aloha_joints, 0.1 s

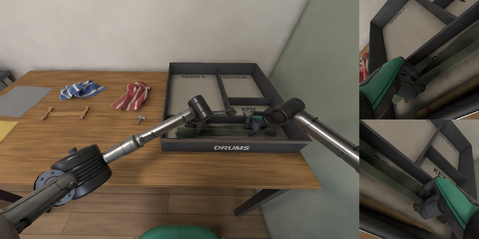R joints 25 55 -30 104 42 -68 32, 497 -302 34, -14 0 -99, 99 -1 -14, 2, tips 16 37 123, 21 54 125, 4 55 124, -12 57 121, -27 55 109. L joints 52 5 -64 82 18 -86 60, 501 -77 36, -14 0 -99, -99 2 14, 0, tips 16 -35 124, 21 -49 125, 4 -48 124, -12 -51 121, -28 -52 110. Torso joints 282. Base. Head 0 43. Camera 120 0 535, 67 0 -74, 0 -100 0
[0.899, 0.087, -1.118, 1.433, 0.320, -1.493, 1.055, 0.00, 0.016, -0.035, 0.124, 0.021, -0.049, 0.125, 0.004, -0.048, 0.124, -0.012, -0.051, 0.121, -0.028, -0.052, 0.110, 0.440, 0.963, -0.529, 1.819, 0.739, -1.181, 0.558, 0.02, 0.016, 0.037, 0.123, 0.021, 0.054, 0.125, 0.004, 0.055, 0.124, -0.012, 0.057, 0.121, -0.027, 0.055, 0.109, 0.282, 0.000, 0.000, 0.000, -0.001, 0.749]

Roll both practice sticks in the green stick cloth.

[0.898, 0.069, -1.096, 1.399, 0.368, -1.520, 1.034, 0.00, 0.016, -0.045, 0.121, 0.021, -0.043, 0.123, 0.004, -0.048, 0.124, -0.012, -0.050, 0.121, -0.028, -0.049, 0.110, 0.469, 0.946, -0.543, 1.788, 0.775, -1.244, 0.540, 0.00, 0.016, 0.043, 0.121, 0.021, 0.049, 0.123, 0.004, 0.054, 0.124, -0.012, 0.056, 0.121, -0.027, 0.054, 0.109, 0.282, 0.000, 0.000, 0.000, -0.001, 0.749]
